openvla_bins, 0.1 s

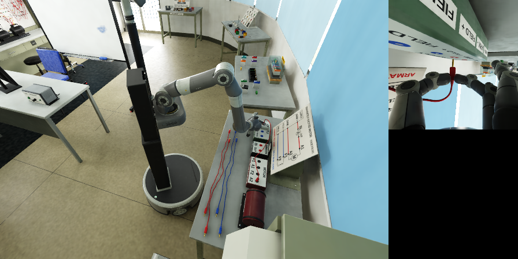R 528 -49 1407, 79 -9 60, -55 -54 64, 6, tips 0 -18 157, 30 95 176, 0 12 160, -30 94 176. Base. Camera 1062, -3 -71 -70

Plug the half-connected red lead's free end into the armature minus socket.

128 128 129 128 128 128 0 128 128 128 128 129 127 128 130 129 128 129 128 128 128 128
